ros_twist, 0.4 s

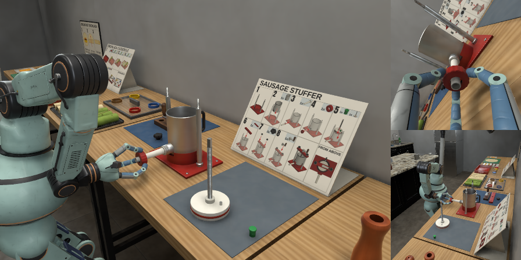R 242 -234 64, 100 -1 -6, -6 -1 -100, 44, tips 0 -30 146, 27 16 146, -25 15 146. Base. Camera -178 -1087 566, 56 73 -40, 78 -62 -3

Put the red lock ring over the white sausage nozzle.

twist: {linear: {x: 0.026, y: 0.000, z: 0.000}, angular: {x: 0.02, y: -0.01, z: 0.00}}
gripper: {position: 0.030}
thumb: {thumb_x: 0.000, thumb_y: 0.000, thumb_z: 0.000}
index: {index_x: 0.000, index_y: 0.000, index_z: 0.000}
middle: {middle_x: 0.000, middle_y: 0.000, middle_z: 0.000}
cmd_vel: {linear: {x: 0.000, y: 0.000}, angular: {z: 0.000}}
